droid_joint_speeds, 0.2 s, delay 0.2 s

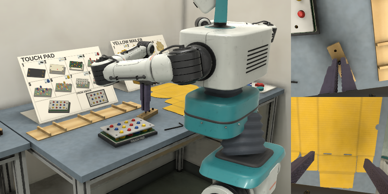R joints 103 82 -92 127 -82 98 -31, 331 -347 949, 0 0 -100, -97 23 0, 126. L joints 78 6 -81 89 78 -97 -18, 418 -38 867, -1 0 -100, 99 -16 0, 8. Torso joints 328. Base. Camera -446 1027 1354, 60 -74 -30, -78 -63 0

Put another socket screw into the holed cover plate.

[0.00, 0.00, 0.00, 0.00, 0.00, 0.00, 0.00, 0.02, 0.04, 0.02, 0.11, 0.06, 0.06, -0.15, 0.70, 0.96, 0.000, 0.000, 0.000, 0.00]
